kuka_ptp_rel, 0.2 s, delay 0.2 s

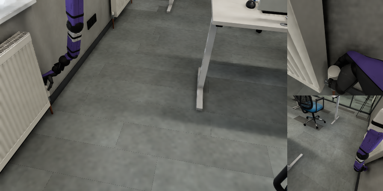R joints 33 4 25 -48 -8 -8, 287 93 242, -4 59 -81, 100 7 0, 33, tips 15 25 121, 21 72 123, 4 73 123, -12 67 120, -28 69 108. Torso joints 6. Base. Camera -619 1259 1296, 14 -76 -64, -98 -20 3

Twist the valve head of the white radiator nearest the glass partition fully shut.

PTP_REL {A1 -6.34, A2 -6.02, A3 9.62, A4 7.92, A5 5.20, A6 11.56}
GRIP(18.2)
SET_thumb({thumb_x -1.1, thumb_y -8.5, thumb_z 5.3})
SET_index({index_x 0.7, index_y 4.8, index_z 2.1})
SET_middle({middle_x -0.7, middle_y 2.5, middle_z 1.6})
SET_ring({ring_x 0.0, ring_y -3.5, ring_z -0.9})
